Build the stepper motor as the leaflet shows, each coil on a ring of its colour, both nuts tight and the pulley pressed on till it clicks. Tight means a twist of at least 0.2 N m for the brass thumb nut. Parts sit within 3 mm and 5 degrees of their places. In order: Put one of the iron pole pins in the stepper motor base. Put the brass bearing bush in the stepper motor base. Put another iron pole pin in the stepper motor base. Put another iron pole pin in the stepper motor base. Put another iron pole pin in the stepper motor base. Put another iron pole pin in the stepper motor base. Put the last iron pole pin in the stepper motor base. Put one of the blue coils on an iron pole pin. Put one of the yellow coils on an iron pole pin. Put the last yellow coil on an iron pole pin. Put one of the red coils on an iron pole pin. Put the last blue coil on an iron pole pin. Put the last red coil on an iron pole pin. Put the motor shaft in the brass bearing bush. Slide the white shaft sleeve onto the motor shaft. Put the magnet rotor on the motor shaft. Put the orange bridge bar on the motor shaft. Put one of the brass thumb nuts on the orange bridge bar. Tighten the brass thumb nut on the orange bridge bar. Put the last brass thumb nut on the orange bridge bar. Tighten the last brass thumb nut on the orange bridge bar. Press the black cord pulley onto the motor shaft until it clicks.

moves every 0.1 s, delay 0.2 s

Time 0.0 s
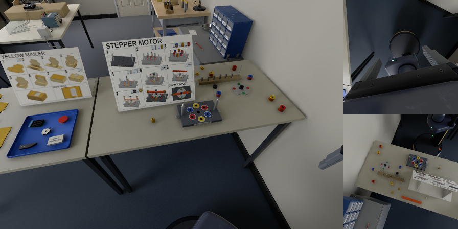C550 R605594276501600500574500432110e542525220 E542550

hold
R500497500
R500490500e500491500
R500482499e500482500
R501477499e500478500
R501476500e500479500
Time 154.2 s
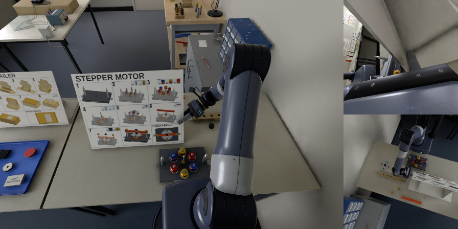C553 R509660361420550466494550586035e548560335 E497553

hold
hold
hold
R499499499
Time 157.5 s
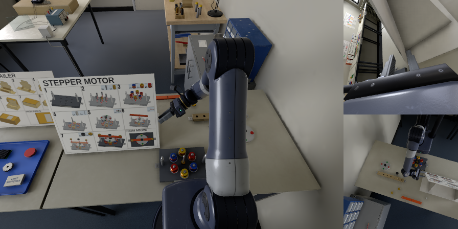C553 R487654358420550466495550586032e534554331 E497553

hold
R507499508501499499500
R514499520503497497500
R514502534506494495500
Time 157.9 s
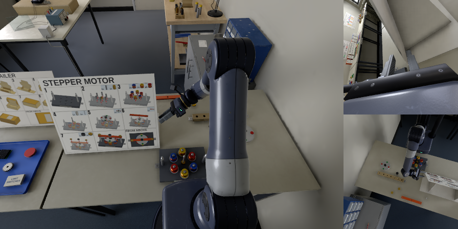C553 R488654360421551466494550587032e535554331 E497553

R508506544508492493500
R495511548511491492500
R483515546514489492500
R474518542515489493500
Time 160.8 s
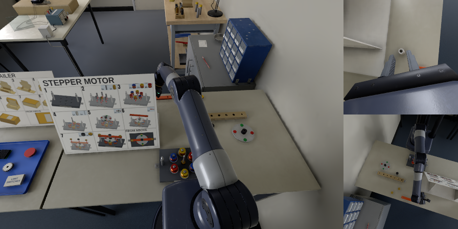C553 R462681410448582477460501592032e512598348 E497553

R496505498
R499501498
hold
R501499499
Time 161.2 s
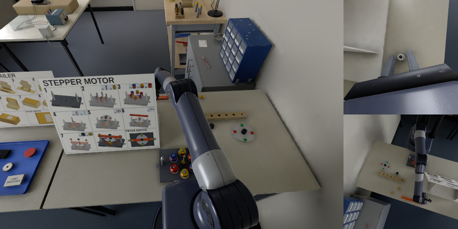C553 R458685409448582477460500592032e510600348 E497553

R501499499500500500478
hold
hold
hold
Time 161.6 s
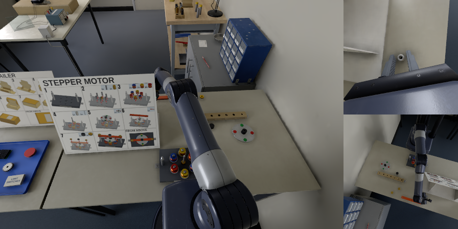C553 R458685409448582477460501592021e510600348 E497553

R501497499
R501489499
R503479497
R512470489500500500490
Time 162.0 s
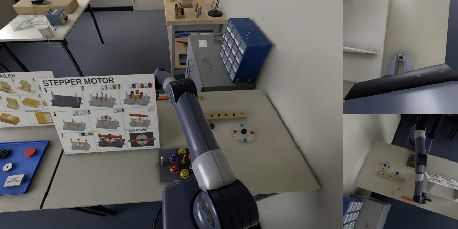C553 R459684408448582477460501592015e510598348 E497553

R522467479500499500500
R531474471500498500500
R537483466500497500500
R538487464499497500500
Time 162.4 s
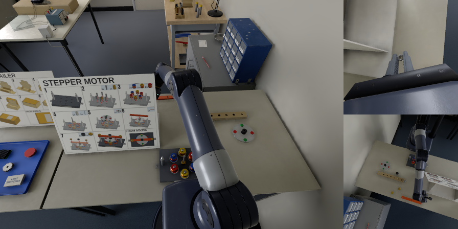C553 R465673403448582477460500592015e515579344 E497553

R538487463499497500500
R538487462500497500500
R537488462500497500500
R534488461
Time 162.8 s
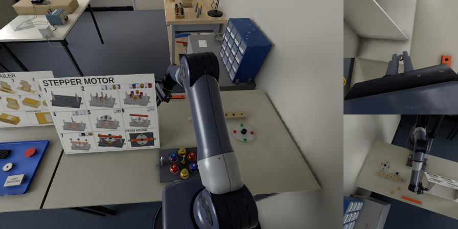C553 R480667387449582475456500590015e523562336 E497553

R532487459499497500500
R529487456
R527488455500497500500
R523488453500497500500
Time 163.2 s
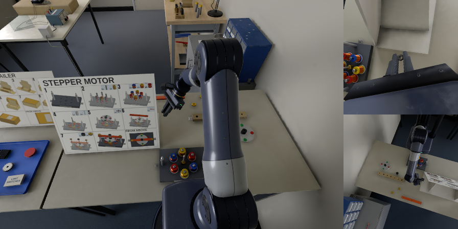C553 R494662370449582473453500589015e530550326 E497553

R520488452499497499500
R518488452500497499500
R516488451500497500500
R514488450499497500500
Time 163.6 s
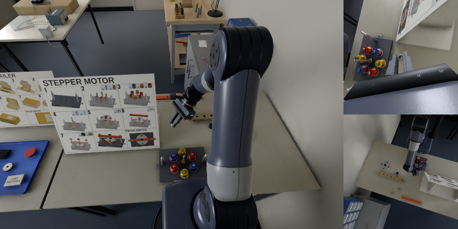C553 R504657349451582472450500587015e534539313 E497553

R514488451499497500500
R513491454
R512495459500498500500
R509501469
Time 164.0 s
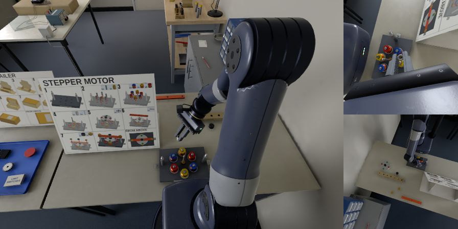C553 R509652328452582470447500585015e537531299 E497553

R506506480
R503506490499499500500
R502504497
R501502500
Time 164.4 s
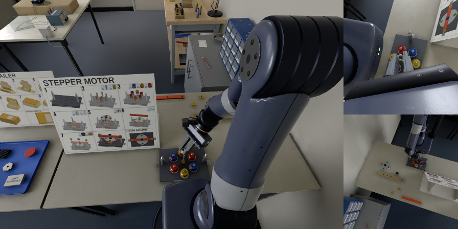C553 R513653316452582469446500584015e538530295 E497553

hold
hold
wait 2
R500500500
hold
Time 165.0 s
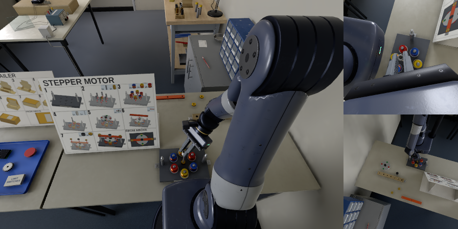C553 R513654316452582468445501584015e538530296 E497553

R500500500
R500500500
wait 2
R503505500
R504510501
R503511501
R502510500
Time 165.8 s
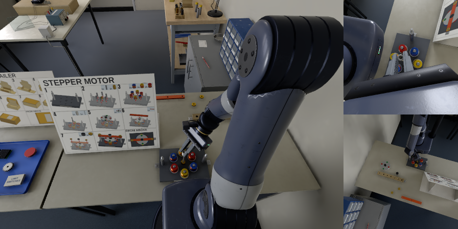C553 R513656316452582468445501584015e539531299 E497553

R501512500
R501515500
R501518500
R500520500
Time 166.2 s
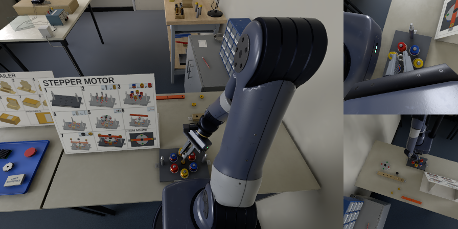C553 R514662316452582468445501584015e539534305 E497553

R500521500
R500521499
R501520499
R501519500
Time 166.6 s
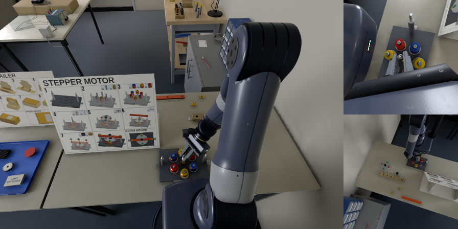C553 R514671316452582468445501584015e540540315 E497553

R501514500
R500507500
R500503499
hold
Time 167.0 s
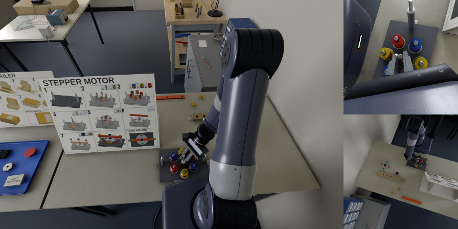C553 R514677316452582468445501584015e540545322 E497553

hold
hold
R500500500500500500510
R500500500500500500509
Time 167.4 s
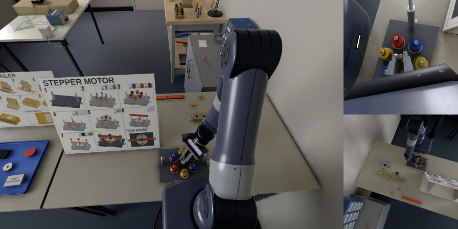C553 R514677316452582468445501584015e540545322 E497553

hold
hold
R501493499
R501483499
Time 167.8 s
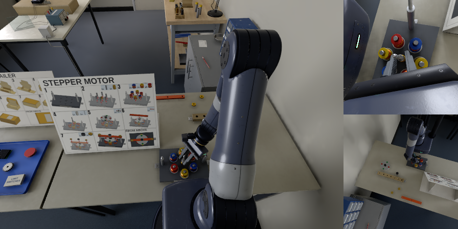C553 R514677316452582468445501584024e540546322 E497553

R501471499
R500462499
R503458501501501500500
R508458504501503499500
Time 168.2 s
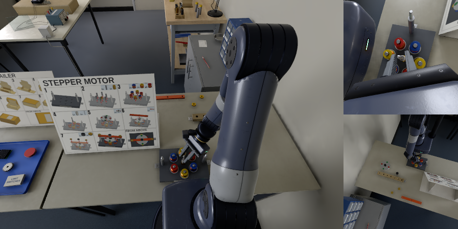C553 R514666316453582468445501584024e539537309 E497553

R520468510501506497500
R534485518503511494500
R544500524504515492518
R547507526503516492500
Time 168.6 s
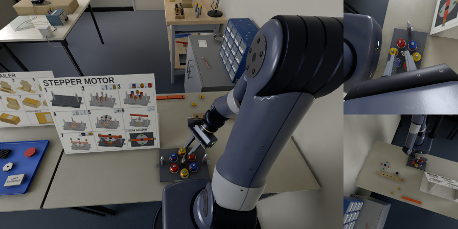C553 R523653321454586476454500589024e542529293 E497553

R549510526503517491500
R549511526503517490500
R549511525502516490500
R549511525502516490500
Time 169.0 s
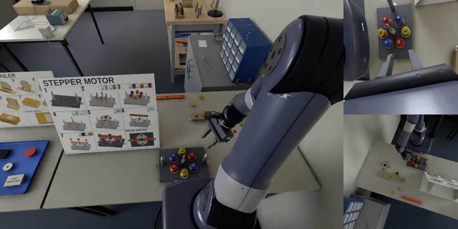C553 R543656332461592491478500597042e549531295 E497553

R549510525501516490500
R549510525501516489500
R549510525500516489500
R549510523499516490500
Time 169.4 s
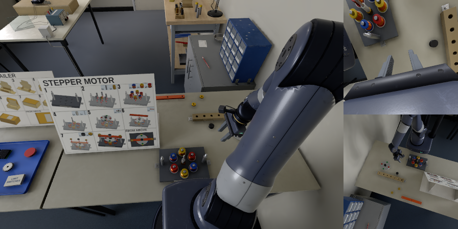C553 R565660342474597500502501600042e556534300 E497553

R549510523499516490500
R550510523499517490500
R547511522498516490500
R546512521497515491500
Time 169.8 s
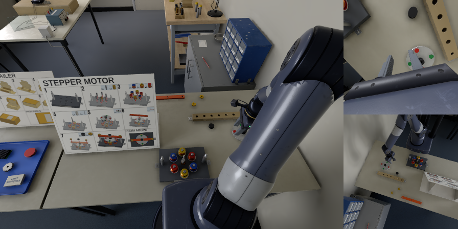C553 R586664352488599503526501597042e564540306 E497553

R537514517498512492500
R527516512498509494500
R515513507499505497500
R506508502
